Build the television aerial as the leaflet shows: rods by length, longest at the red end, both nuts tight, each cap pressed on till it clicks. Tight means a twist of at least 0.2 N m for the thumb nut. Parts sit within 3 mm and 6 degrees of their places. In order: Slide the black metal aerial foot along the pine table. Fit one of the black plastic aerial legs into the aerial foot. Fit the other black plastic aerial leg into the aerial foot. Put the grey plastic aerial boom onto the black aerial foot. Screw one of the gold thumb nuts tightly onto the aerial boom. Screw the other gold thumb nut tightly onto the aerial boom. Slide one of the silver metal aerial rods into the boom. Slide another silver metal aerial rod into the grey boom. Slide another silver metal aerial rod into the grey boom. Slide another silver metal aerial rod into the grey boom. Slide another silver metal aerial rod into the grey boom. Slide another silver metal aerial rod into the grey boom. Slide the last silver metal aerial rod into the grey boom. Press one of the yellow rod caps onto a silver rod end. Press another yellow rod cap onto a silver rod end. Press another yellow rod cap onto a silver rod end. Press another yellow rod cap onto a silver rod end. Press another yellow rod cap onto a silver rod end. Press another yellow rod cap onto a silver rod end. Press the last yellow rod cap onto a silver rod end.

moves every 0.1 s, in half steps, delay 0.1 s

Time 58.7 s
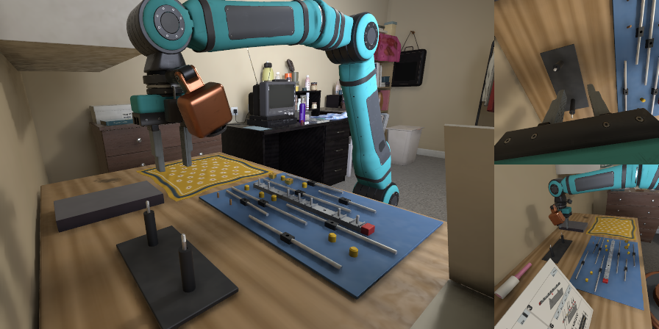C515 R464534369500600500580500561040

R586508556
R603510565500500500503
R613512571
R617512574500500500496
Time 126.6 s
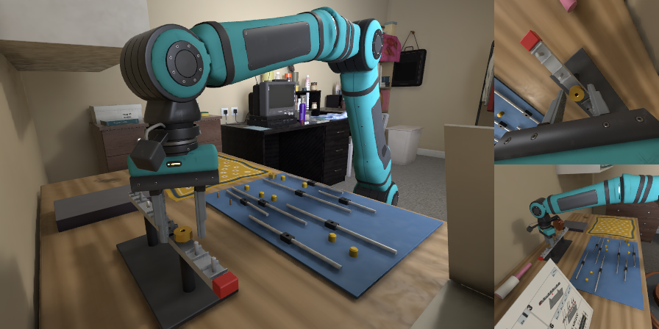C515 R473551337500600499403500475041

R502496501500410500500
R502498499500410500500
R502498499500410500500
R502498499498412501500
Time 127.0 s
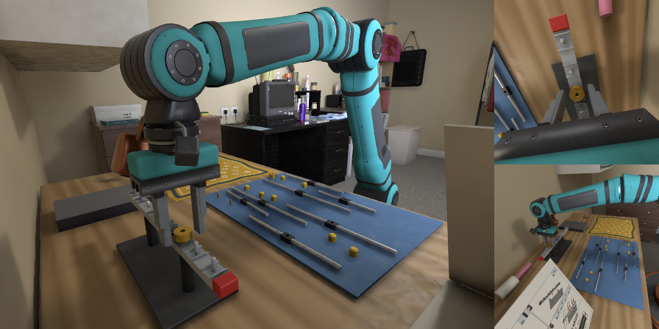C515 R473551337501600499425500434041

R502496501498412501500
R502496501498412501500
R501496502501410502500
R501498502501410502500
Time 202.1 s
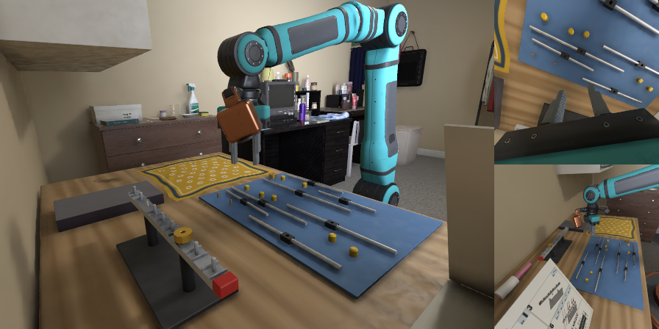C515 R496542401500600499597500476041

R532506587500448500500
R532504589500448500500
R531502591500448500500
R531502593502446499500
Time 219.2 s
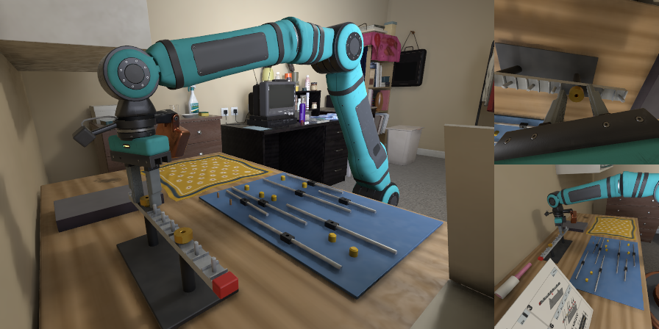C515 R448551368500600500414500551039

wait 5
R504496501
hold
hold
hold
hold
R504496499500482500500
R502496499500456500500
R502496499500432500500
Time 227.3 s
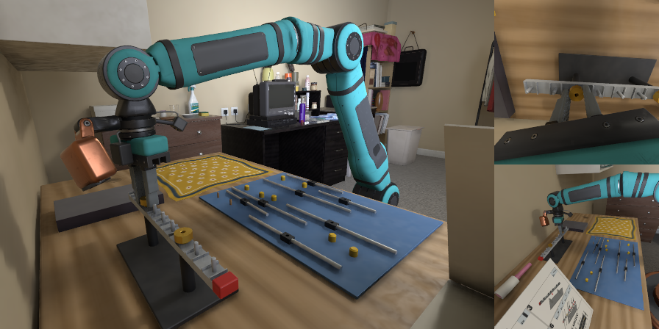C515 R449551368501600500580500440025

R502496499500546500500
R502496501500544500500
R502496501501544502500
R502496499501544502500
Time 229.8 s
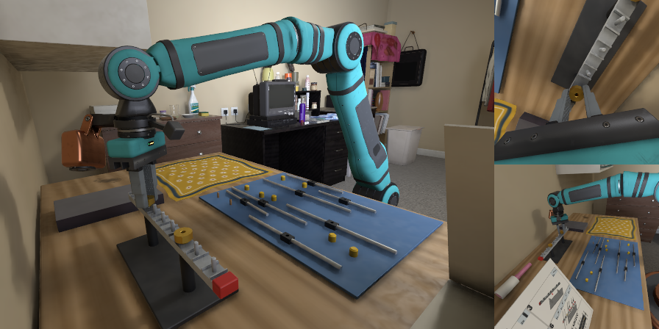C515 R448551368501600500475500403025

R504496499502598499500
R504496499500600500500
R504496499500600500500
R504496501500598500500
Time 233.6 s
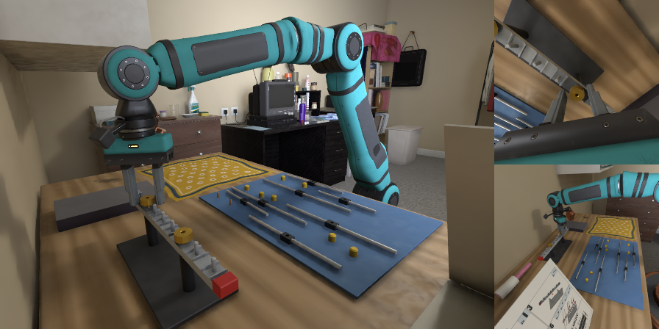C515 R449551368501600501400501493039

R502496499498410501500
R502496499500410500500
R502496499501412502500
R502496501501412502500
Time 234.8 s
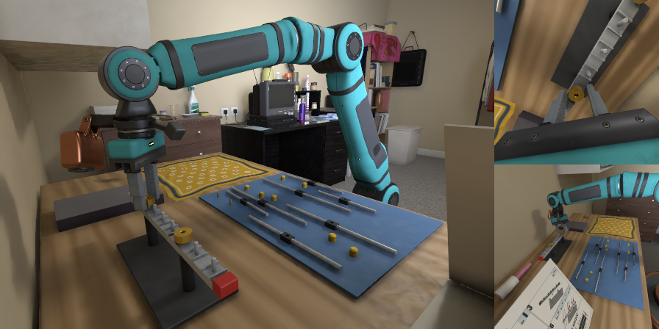C515 R448551368500600500490500401039

R502496501500412500500
R502498499500412500500
R502496499500410500500
R502496499500410500500
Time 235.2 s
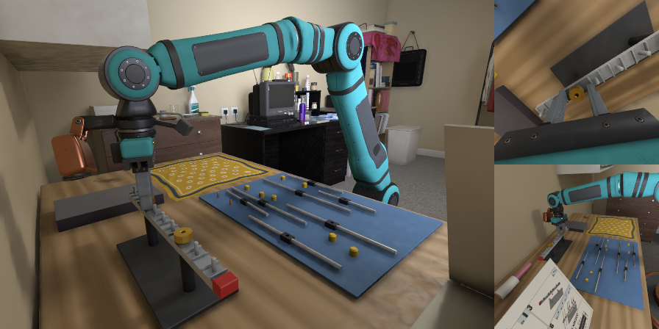C515 R449551368500600500535500406039

R502496499500410500500
R502498501500410500500
R504498501500410500500
R504498501500418500500
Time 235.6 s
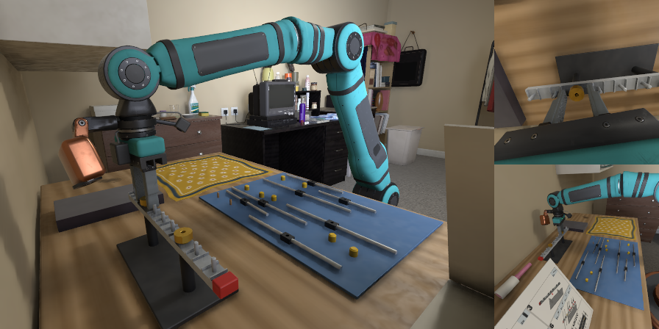C515 R449551368500600501574500433039

R502496501500442500500
hold
hold
hold
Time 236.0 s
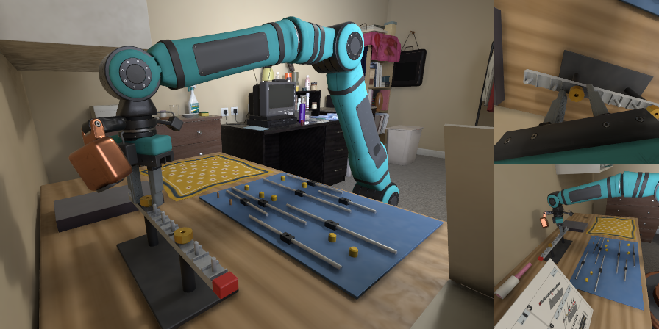C515 R449551368500600501593500462039

hold
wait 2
R502498499500500500497
hold
R502496499500500500497
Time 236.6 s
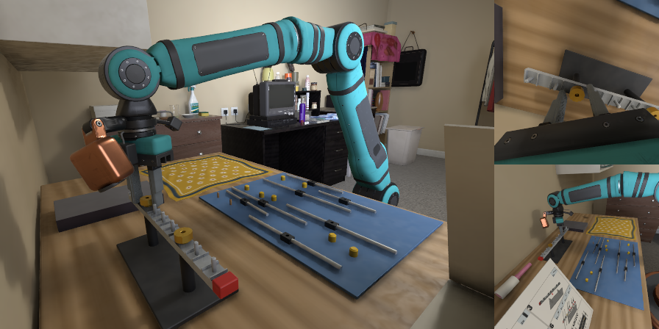C515 R449551368500600501593500464036

hold
R504496499500500500497
hold
R502498499500500500497
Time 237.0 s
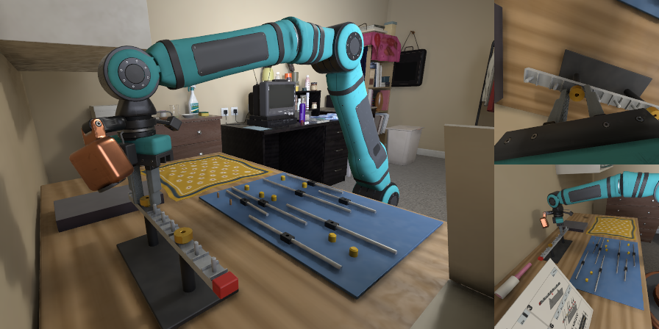C515 R449551368500600501593500464030

hold
R502496501498500501497
hold
R502496501500500500497
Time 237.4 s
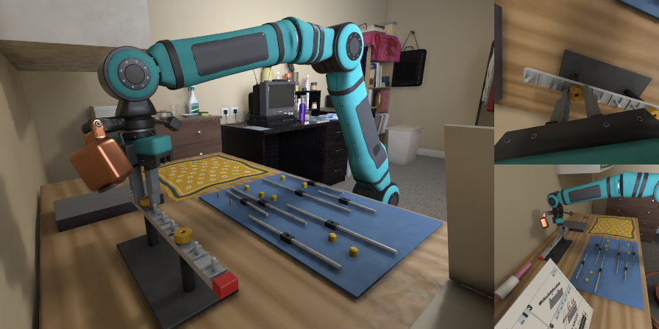C515 R449551368500600501593500464025

R502496501500500500500
hold
hold
R502496501500500500497
hold
R502496499
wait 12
R502496501500510500500
R502496501500540500500
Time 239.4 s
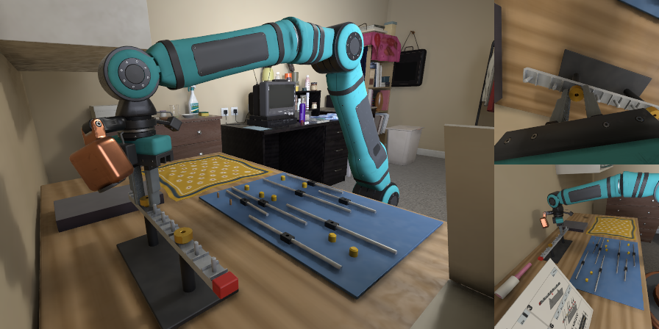C515 R449551368500600500593500464025

R502496501500572500500
R502496501500596500500
R502496501500608500500
R504496501500614500500
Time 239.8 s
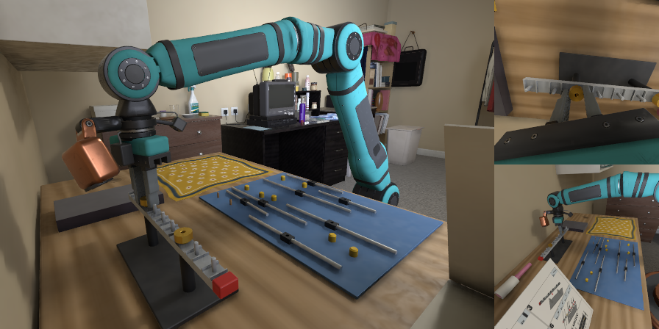C515 R449551368500600500580500440025

R504496501501616502500
R504496501501616502500
R504496499500616500500
R504496499500614500500
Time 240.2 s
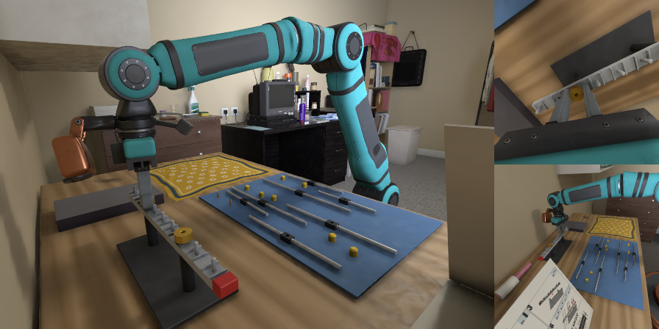C515 R448551368500600500533500406025

R502496499502614499500
R502496499502614499500
R504496499500616500500
R502496499500616500500
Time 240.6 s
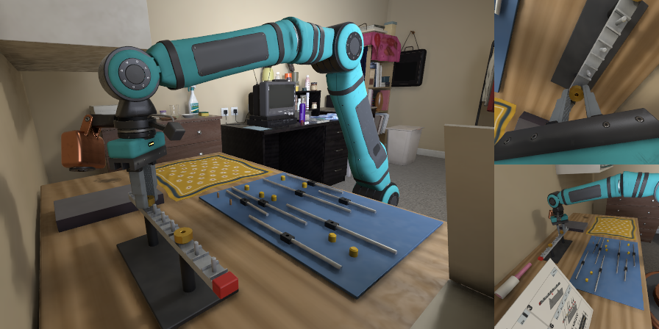C515 R448551368500600500475500403025

R504496501500616500500
R504496501500616500500
R504496499500616500500
R502496501502616499500
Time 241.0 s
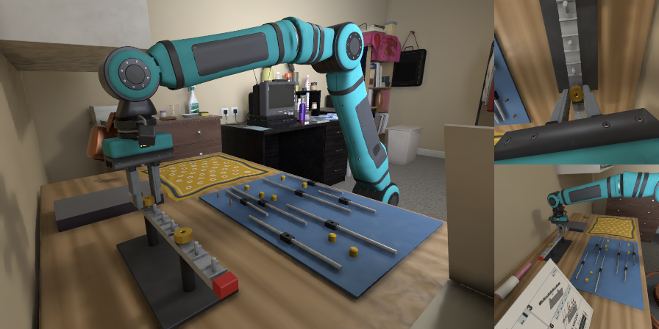C515 R448551368500600500424500435025

R502496501502614499500
R502496501502614499500
R502496499500614500500
R502496499500606500500
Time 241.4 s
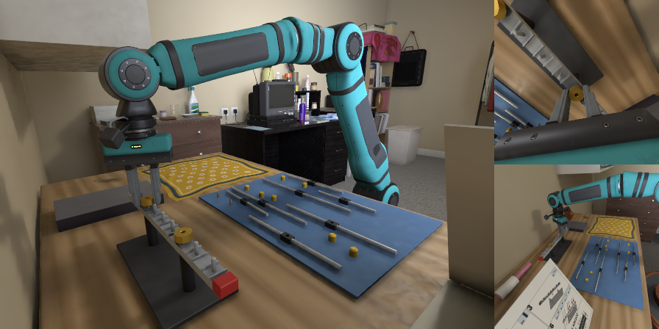C515 R448551368500600500401500488025

R502496499500576500500
hold
R502496499500518500500
hold
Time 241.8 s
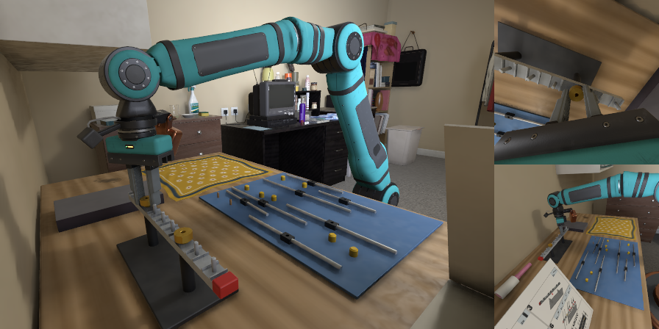C515 R449551368500600500406500534025

hold
hold
R502496501500500500514
hold
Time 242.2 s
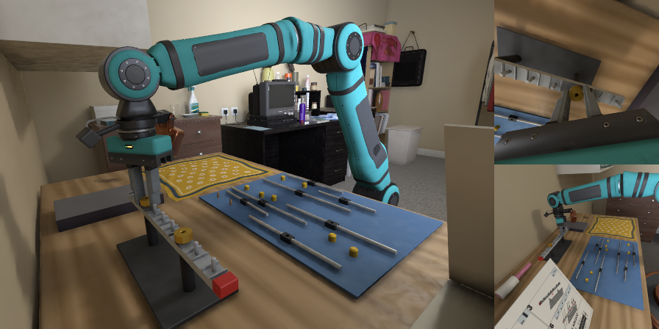C515 R449551368500600500407500536025

hold
hold
R502498499
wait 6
R502496501500492500500
R504496501500468500500
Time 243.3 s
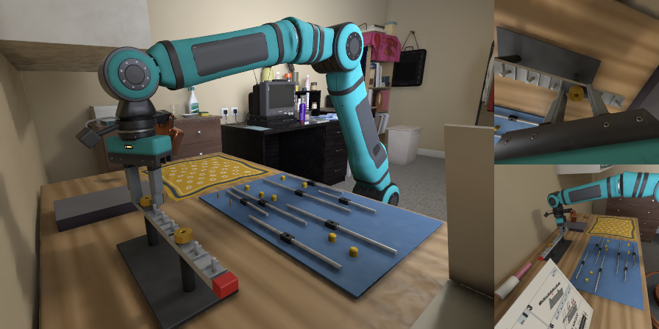C515 R448551368501600500407500536039

R504496501500444500500
R504496499500424500500
R502498499500416500500
R502498499500412500500
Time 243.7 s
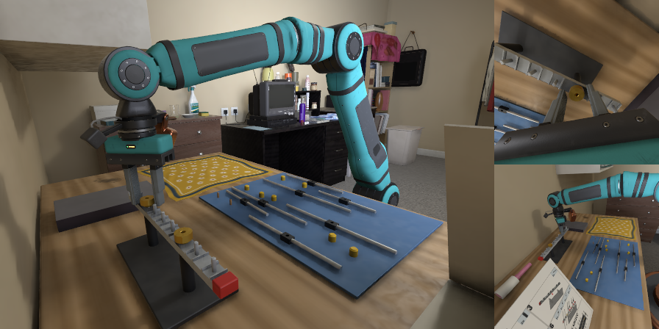C515 R449551368501600500401501516039

R502498499498412501500
R502496499498410501500
R502496499498410501500
R502496499500410500500
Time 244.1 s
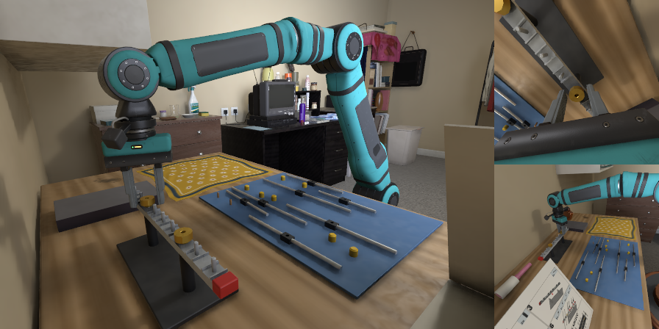C515 R449552368501600500404501470039

R502496501501410502500
R502496501501412502500
R502496501498412501500
R502496501500412500500
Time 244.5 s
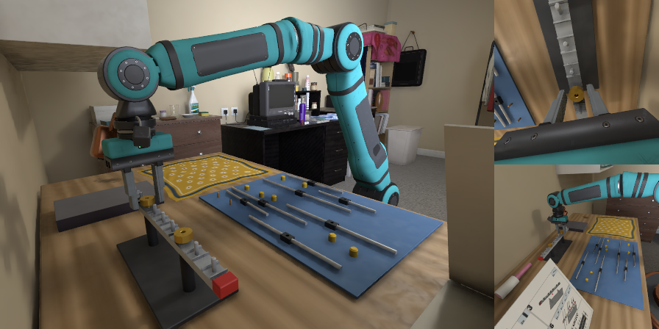C515 R448551368501600500428501430039

R502498499500410500500
R502498499500410500500
R504498499498410501500
R502496501498410501500
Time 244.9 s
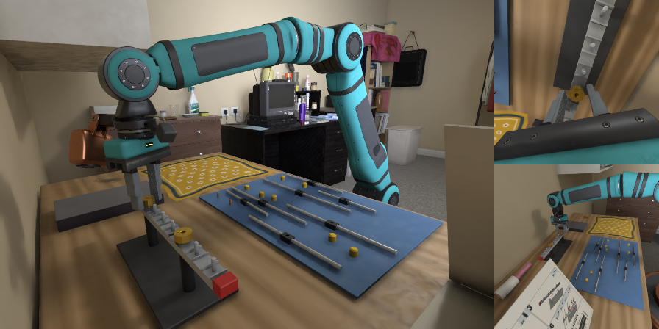C515 R448551368501600501467501406039

R502496501498410501500
R502496501500412500500
R502498501500412500500
R502498499500412500500
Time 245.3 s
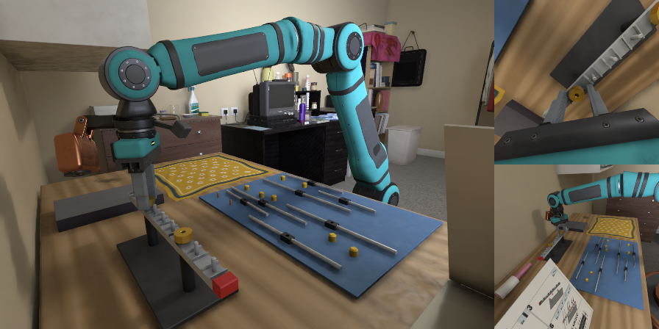C515 R449551368500600500513500401039

R502496499500410500500
R502496499500410500500
R504496501500410500500
R504496501500410500500
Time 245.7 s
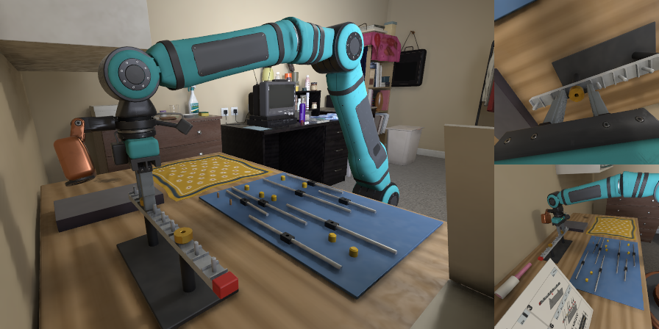C515 R449551368500600501556500417039

R504496501500410500500
R502496501500418500500
R502498499500442500500
hold
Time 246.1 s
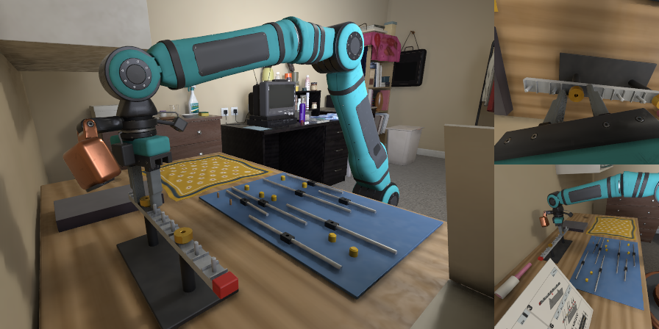C515 R449551368500600501587500451039

hold
hold
R501496502
hold
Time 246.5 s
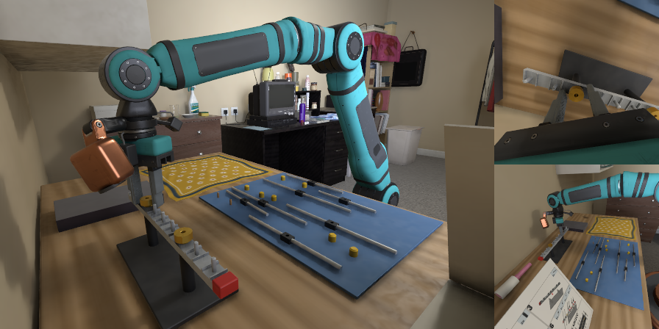C515 R449551368500600501593500464039

hold
hold
R502496499500500500497
hold
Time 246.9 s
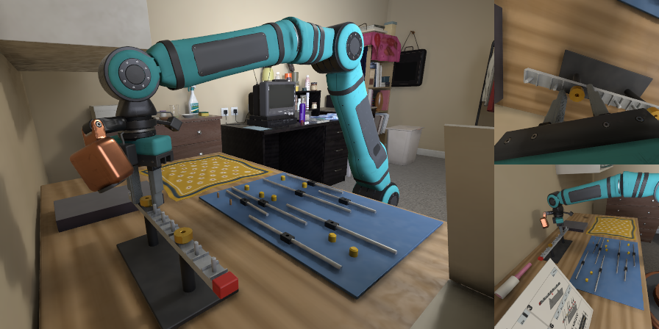C515 R449551368500600501593500464039

R502498499500500500497
R502498501500500500497
R502498501500500500497
R502496501500500500497
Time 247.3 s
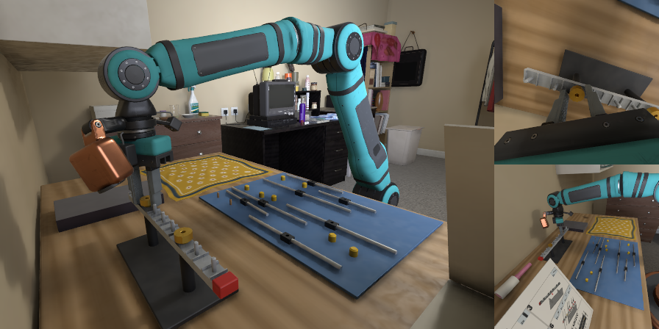C515 R449552368500600501593500464031

R504496501500500500497
R504496499500500500497
R504496499498500501497
R502496499498500501497
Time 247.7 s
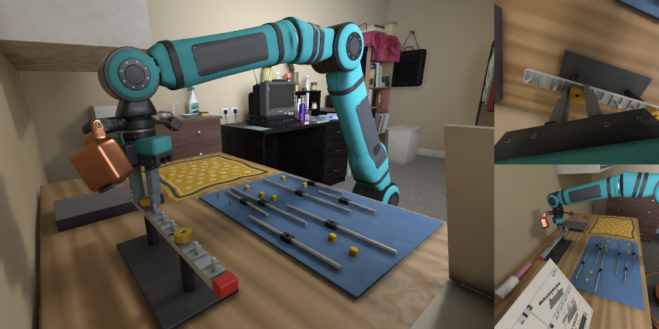C515 R449551368500600501593500464025

R502496501500500500497
R502496501500500500500
R502496501500500500497
hold
hold
hold
hold
hold
hold
R502496499
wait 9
R502496501500510500500
R502496501500540500500
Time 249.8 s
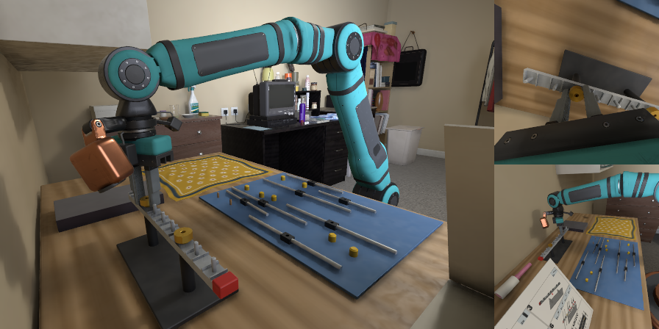C515 R449551368500600501593500464025

R502498501500572500500
R502498501500596500500
R502498501500608500500
R502498499500614500500
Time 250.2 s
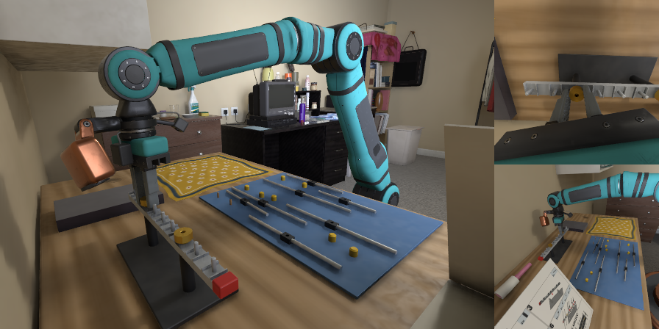C515 R449551368501600500576500434025

R502498499501616502500
R504498499501616502500
R502498499500616500500
R504496499500614500500
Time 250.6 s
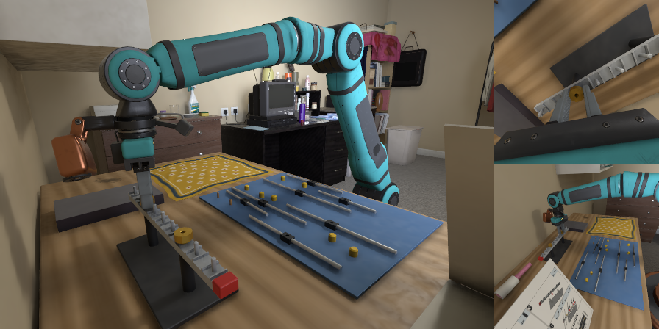C515 R449551368500600500526500403025

R502496501502614499500
R502496501502614499500
R502496501502616499500
R502496501501616502500
